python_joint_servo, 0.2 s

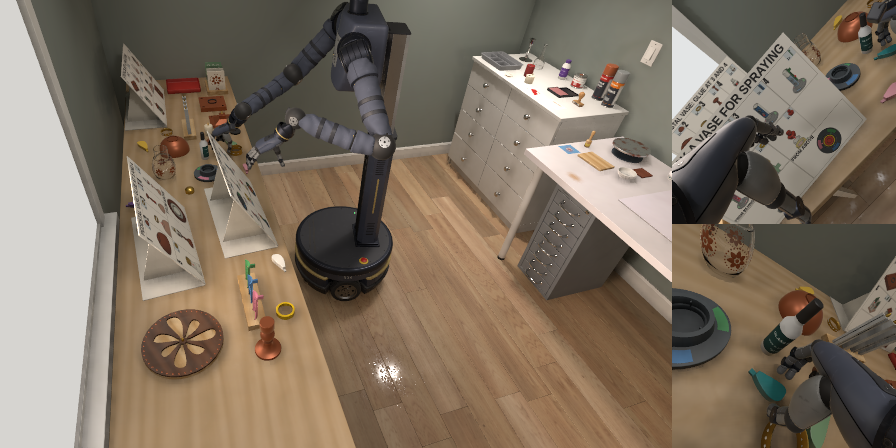R joints 40 -2 -62 52 0 -62 71, 607 11 791, 0 0 -100, 98 -19 0, 42, tips 15 18 124, 24 75 125, 7 75 125, -10 40 66, -21 39 60. L joints -27 46 19 129 40 -67 17, 387 381 965, 0 0 -100, -100 0 0, 96, tips 15 12 123, 21 -106 124, 4 -106 125, -13 -107 122, -28 -104 102. Torso joints 812. Base. Camera 300 1788 1890, -10 -75 -65, -99 7 7
right.servo_j([0.705, -0.032, -1.085, 0.915, -0.005, -1.076, 1.240])
right.gripper.move(0.042)
right.move_thumb(0.015, 0.018, 0.124)
right.move_index(0.024, 0.075, 0.125)
right.move_middle(0.007, 0.075, 0.125)
right.move_ring(-0.010, 0.040, 0.066)
right.move_little(-0.021, 0.039, 0.060)
left.servo_j([-0.470, 0.806, 0.337, 2.252, 0.702, -1.175, 0.304])
left.gripper.move(0.096)
left.move_thumb(0.015, 0.012, 0.123)
left.move_index(0.021, -0.106, 0.124)
left.move_middle(0.004, -0.106, 0.125)
left.move_ring(-0.013, -0.107, 0.122)
left.move_little(-0.028, -0.104, 0.102)
torso.move(0.812)
base.move(0.000, 0.000, 0.000)

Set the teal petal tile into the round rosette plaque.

right.servo_j([0.718, -0.037, -1.130, 0.871, 0.014, -1.041, 1.275])
right.move_ring(-0.010, 0.041, 0.066)
left.servo_j([-0.470, 0.806, 0.337, 2.252, 0.703, -1.176, 0.304])
